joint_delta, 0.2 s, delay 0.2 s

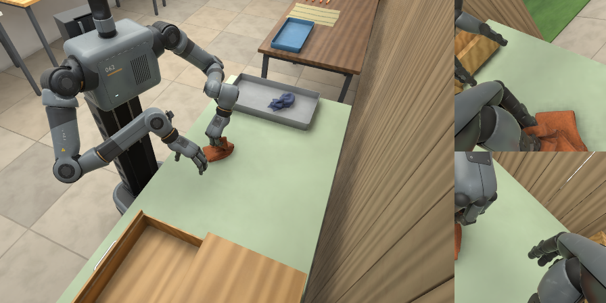R joints 22 32 -51 131 13 -88 44, 450 -17 128, 0 -3 -100, 91 42 -1, 96, tips 17 -9 123, 29 103 124, 6 104 125, -18 103 121. L joints 9 45 -22 131 64 -89 -33, 414 160 91, -2 18 -98, -12 98 18, 0, tips 15 -37 124, 24 -52 125, 6 -54 124, -13 -47 121. Torso joints 673. Base. Camera 1034 -445 988, -45 49 -75, 73 68 0

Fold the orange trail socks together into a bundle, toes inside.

R478489502503433462577500t500496499i500503499m500503500r500504500 L556470399460452495494500t504479492i499513495m500505497r500499500 B500500500
